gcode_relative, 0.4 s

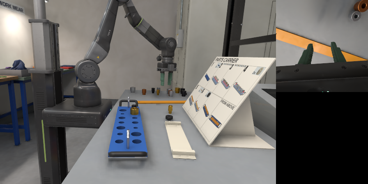R 489 134 103, -1 -1 -100, 81 58 -1, 43. Base. Camera 380 -954 264, -5 98 -20, 100 6 2

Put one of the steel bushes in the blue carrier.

G91 G1 X36.4 Y80.9 Z-8.2 A-0.3 B-0.1 C-13.1 S43.4
